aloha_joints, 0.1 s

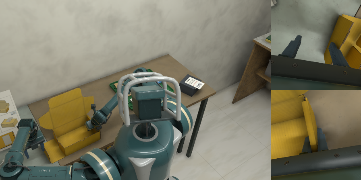R joints 95 16 -120 105 -126 69 -70, 479 -50 23, 50 -7 -87, -13 -99 1, 9. L joints 87 51 -98 89 -92 80 -149, 504 289 57, 0 0 -100, -12 -99 0, 70. Torso joints 378. Base. Camera -440 546 1274, 53 -53 -66, -68 -73 5
[1.514, 0.885, -1.705, 1.548, -1.604, 1.394, -2.593, 0.63, 1.652, 0.279, -2.092, 1.839, -2.192, 1.200, -1.215, 0.08, 0.378, 0.000, 0.000, 0.000]

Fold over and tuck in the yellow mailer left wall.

[1.513, 0.883, -1.705, 1.543, -1.603, 1.395, -2.597, 0.64, 1.634, 0.262, -2.119, 1.839, -2.266, 1.216, -1.161, 0.00, 0.377, 0.000, 0.000, 0.000]
